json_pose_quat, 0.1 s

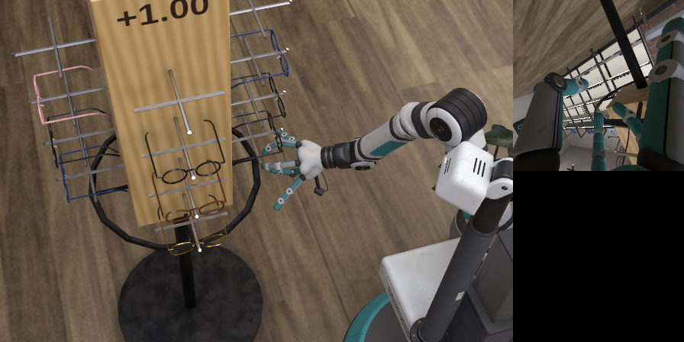R 524 389 684, 37 86 -34, -2 37 93, 52, tips 0 -38 146, 113 -37 129, 19 26 146, -19 26 146, -113 -37 129. Camera -625 792 2346, 56 -18 -81, -28 -96 2
{"arm": {"position": [0.524, 0.389, 0.684], "rotation": [0.163, 0.096, 0.812, 0.552], "gripper": 0.052, "thumb": [0.000, -0.038, 0.146], "index": [0.113, -0.037, 0.129], "middle": [0.019, 0.026, 0.146], "ring": [-0.019, 0.026, 0.146], "little": [-0.113, -0.037, 0.129]}}

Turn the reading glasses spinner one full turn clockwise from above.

{"arm": {"position": [0.544, 0.387, 0.704], "rotation": [0.140, 0.092, 0.772, 0.613], "gripper": 0.049, "thumb": [0.000, -0.035, 0.147], "index": [0.112, -0.036, 0.130], "middle": [0.019, 0.025, 0.146], "ring": [-0.019, 0.025, 0.146], "little": [-0.112, -0.036, 0.130]}}
